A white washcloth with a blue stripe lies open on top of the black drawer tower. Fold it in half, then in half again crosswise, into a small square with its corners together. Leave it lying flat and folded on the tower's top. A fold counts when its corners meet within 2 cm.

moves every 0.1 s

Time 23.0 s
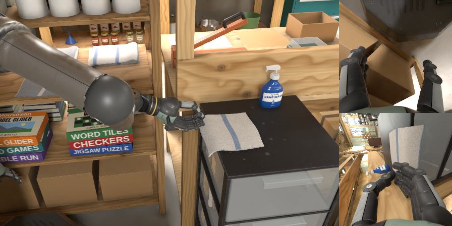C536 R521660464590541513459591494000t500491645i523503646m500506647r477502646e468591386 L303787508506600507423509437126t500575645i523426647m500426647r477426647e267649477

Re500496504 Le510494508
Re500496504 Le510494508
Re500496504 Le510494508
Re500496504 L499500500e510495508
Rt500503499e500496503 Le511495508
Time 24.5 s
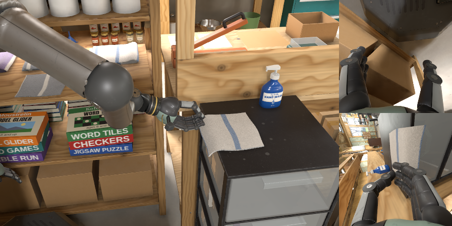C536 R521660464590541513459591494000t500492645i523503646m500506647r477502646e468586391 L303787508506600506423509436126t500575645i523426647m500426647r477426647e281643487

hold
hold
hold
R495501499501500498500t500502499
R491504499502500496500t500498500i500505501m500502500r500505501
R489507499501500495500t500487500i500516501m500513500r500516501
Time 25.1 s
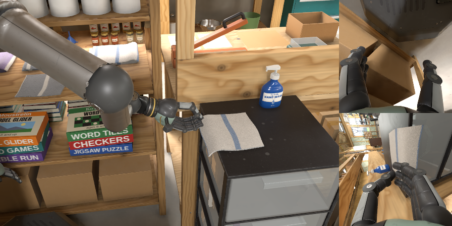C536 R519661464591539513461592495000t500491645i523503646m500506648r477503646e467589393 L303787508506600506423509436126t500575645i523426647m500426647r477426647e281642488

R490508500501500495500t500479501i500522501m500518500r500522501
R489509505501499495500t500479500i500519500m500521499r500519500e486530504
R491508503501500495500i500515500m500515499r500516500e473538492
R494508494500502495500e471534488
R496510492500501494500i500505500e478526495
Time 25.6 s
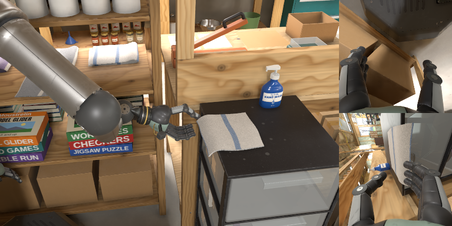C536 R515666464594531513469595496041t500470645i523528647m500528647r477528647e458605393 L303787508506600506423509436126t500575645i523426647m500426647r477426647e282642488

R497511497501500494500r500502500e485521502
R499512501501500495500e488518505
R500514501500500496500e487518505
R500514501500500496500e485517504
R500514500501500496500e484518504
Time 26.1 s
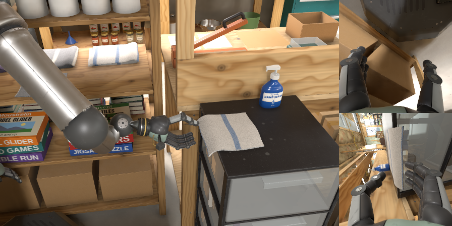C536 R515674463597523513478597497044t500468645i523530647m500530646r477530647e450615394 L303787508506600506423509436126t500575645i523426647m500426647r477426647e282642488

R501514500501500496500e483518504
R505511501501500495500e484517505
R510505502500500495500e487513505
R514500502500500496500e491508503
R516497502e496503501
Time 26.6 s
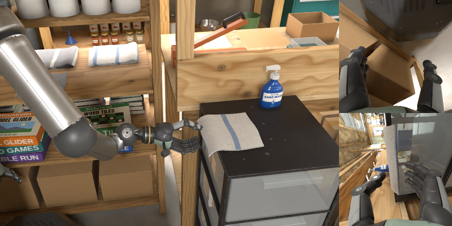C536 R519678464598515513485599498044t500468645i523530647m500530646r477530647e443623397 L303787508506600506423509436126t500575645i523426647m500426647r477426647e282642488

R515496501
R515494502
R511493501t500504500i500496500m500497500r500496500
R505493500t500505500i500494500m500495500r500495500
R500495500t500505500r500495500
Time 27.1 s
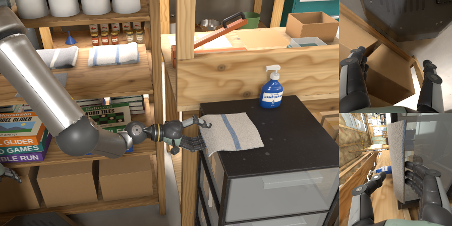C536 R527676464598514513486599498042t500469645i523528647m500529646r477528647e444622397 L303787508506600506423509436126t500575645i523426647m500426647r477426647e282642488

R499496500t500505500i500494500m500495500r500495500
R498496500t500505500i500494500m500495500r500495500
R499496500t500505500i500494500m500495500r500495500
R499496500t500505500i500494500m500495500r500495500
R499496500t500505500i500494500m500495500r500495500
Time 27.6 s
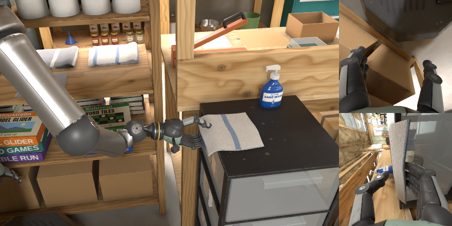C536 R527675464598514513486599498027t500476645i523519647m500521646r477521647e445621396 L303787508506600506423509436126t500575645i523426647m500426647r477426647e282642488

R499496500t500505500i500494500m500495500r500494500
Rt500505500i500494500m500495500r500494500
Rt500505500i500494500m500495500r500494500
Rt500505500i500494500m500495500r500494500
Rt500505500i500494500m500495500r500494500
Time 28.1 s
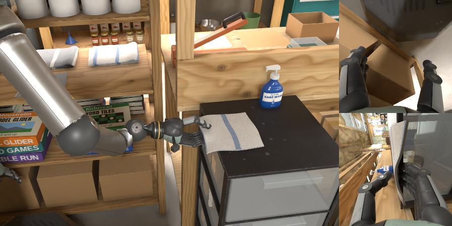C536 R527674464598514513486599498012t500484645i523510647m500514647r477512647e445621396 L303787508506600506423509436126t500575645i523426647m500426647r477426647e282642488

R498499500t500505500i500494500m500495500r500494500
Rt500505500i500494500m500495500r500494500
Rt500505500i500494499m500495500r500494499
Rt500505500i500495499m500495500r500494499
Rt500506500m500494500r500494500
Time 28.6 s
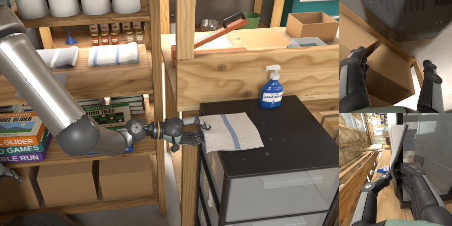C536 R527674464598514513486599498004t500488646i523502647m500509648r477504647e445621396 L303787508506600506423509436126t500575645i523426647m500426647r477426647e282642488

Rt500505499m500493499
Rt500505498m500496498r500499500
Rt500510496i500496499m500493497r500497498
Rt500513494i500495498m500491496r500495497
Rt500514494i500494498m500490496r500494497
hold
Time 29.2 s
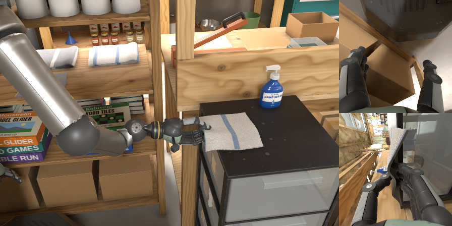C536 R527674464598514513486599498003t500489646i523499646m500509648r477501647e445621396 L303787508506600506423509436126t500575645i523426647m500426647r477426647e282642488

R499499499t500514494
hold
hold
hold
R500495500499500507500
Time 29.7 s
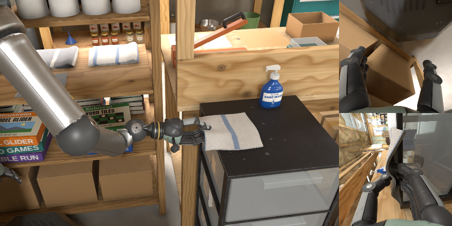C536 R527674464598516513485599498003t500489646i523498646m500510648r477501646e445621396 L303787508506600506423509436126t500575645i523426647m500426647r477426647e282642488

R500492500499500514500
R500489500498500517500
R499489500498500518500
R500487500498500518500
R499487501498500518500e509468478
